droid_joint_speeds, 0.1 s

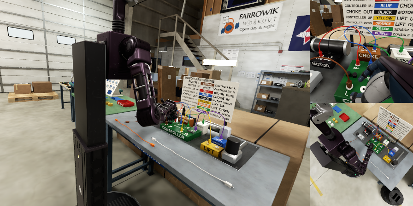R joints -8 28 -19 112 33 -43 41, 402 -79 116, 6 63 -77, 100 -9 0, 14, tips 14 21 104, 13 58 105, 6 36 59, -9 34 51, -19 34 46. Torso joints 883. Base. Camera -326 -779 463, 63 74 -24, 77 -63 8

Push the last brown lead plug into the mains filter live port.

[0.13, 0.41, -0.34, 0.11, 0.61, 0.08, -0.45, 0.82, 0.000, 0.000, 0.000, 0.000, 0.000, 0.000, 0.000, 0.000, 0.000, 0.000, 0.000, 0.000, 0.003, -0.001, 0.015, 0.000, 0.000, 0.000, 0.00]
